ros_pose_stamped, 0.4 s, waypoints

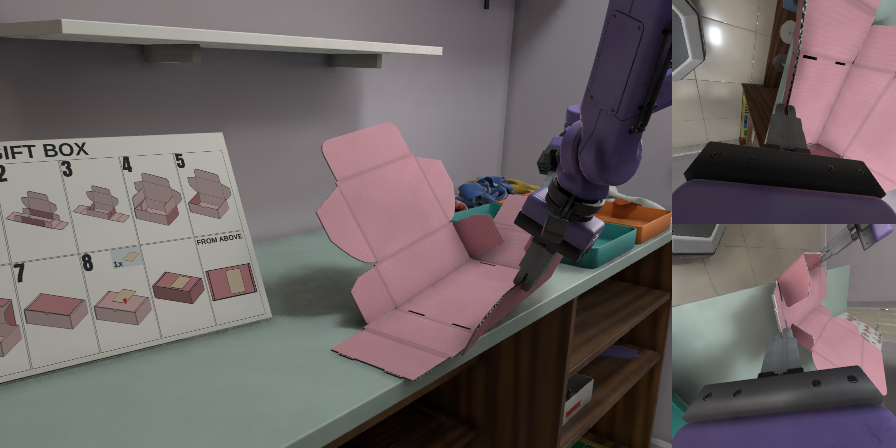R 514 -212 944, -1 77 -63, 0 63 77, 2. L 414 59 889, 42 -11 -90, 91 7 41, 2. Base. Camera 50 878 1166, 64 -73 -23, -75 -67 2
right_pose: {position: {x: 0.5145, y: -0.2118, z: 0.9439}, orientation: {x: 0.005, y: -0.904, z: -0.427, w: 0.006}}
right_gripper: {position: 0.0017}
left_pose: {position: {x: 0.4143, y: 0.0588, z: 0.8890}, orientation: {x: 0.673, y: 0.705, z: 0.108, w: 0.195}}
left_gripper: {position: 0.0023}
base: {forward: 0.0000, left: 0.0000, turn_left: 0.000}

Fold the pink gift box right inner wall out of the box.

right_pose: {position: {x: 0.5147, y: -0.2250, z: 0.9527}, orientation: {x: 0.005, y: -0.862, z: -0.506, w: 0.003}}
right_gripper: {position: 0.0002}
left_pose: {position: {x: 0.4133, y: 0.0673, z: 0.9061}, orientation: {x: 0.662, y: 0.709, z: 0.070, w: 0.231}}
left_gripper: {position: 0.0000}
